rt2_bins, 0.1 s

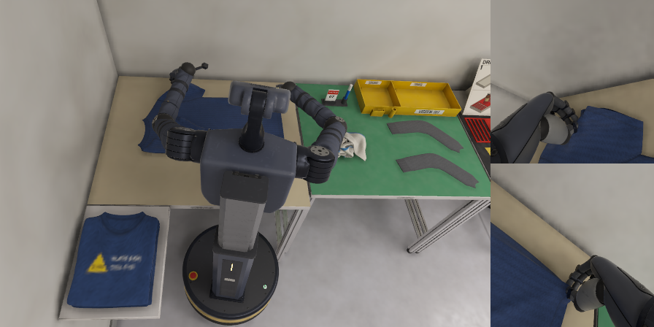R 703 -107 38, 3 1 -100, 99 15 4, 0, tips 16 43 121, 21 58 125, 4 57 124, -13 55 122, -28 56 109. L 698 393 52, 3 2 -100, -78 -63 -4, 0, tips 16 -47 121, 21 -60 125, 4 -58 124, -13 -56 122, -27 -58 109. Base. Camera -618 9 1338, 57 0 -82, 12 -99 9

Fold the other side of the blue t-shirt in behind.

0 128 128 128 128 128 128 255 128 128 128 128 128 128 128 128 128 128 128 128 128 128 128 128 128 128 128 128 128 255 129 127 127 128 128 128 128 128 128 128 128 128 128 128 128 128 128 128
